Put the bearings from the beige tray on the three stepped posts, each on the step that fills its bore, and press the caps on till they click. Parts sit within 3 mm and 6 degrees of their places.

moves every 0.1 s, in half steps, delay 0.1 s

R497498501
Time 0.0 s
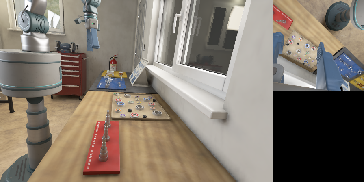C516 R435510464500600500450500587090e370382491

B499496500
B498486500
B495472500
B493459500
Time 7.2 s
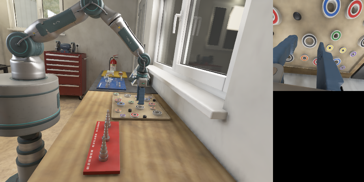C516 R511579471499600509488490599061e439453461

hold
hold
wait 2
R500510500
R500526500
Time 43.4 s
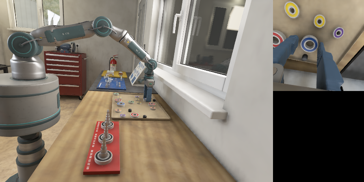C516 R525588509498600510480490598059e447476481

hold
hold
hold
R497496501500500500460
R497498501500500500460
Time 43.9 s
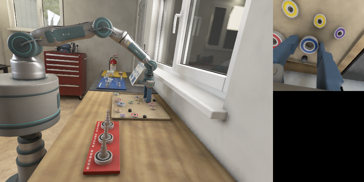C516 R525589509498600510480490598059e447476481

R497498501500500500460
R497496501500500500460
R497498501500500500490
R496498500500500500490
R496494500500500500490
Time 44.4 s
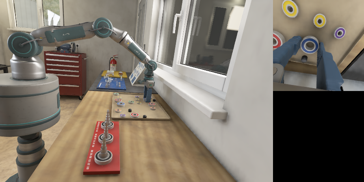C516 R525589509498600510480490598051e447476482

R497482501
R498466499
R493442487
R482426473
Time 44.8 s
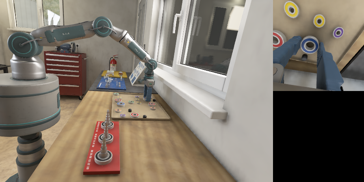C516 R525585509498600510480490598050e446472481

R469434446
R459456423
R453474408499502502500
R450480405497504501500
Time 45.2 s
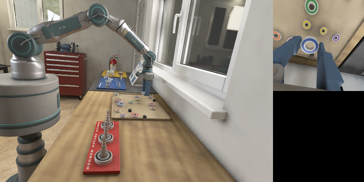C516 R518573496498599510480490598050e440456472

R448480404
R448480404497502501500
R450482405499502502500
R450482405499502502500
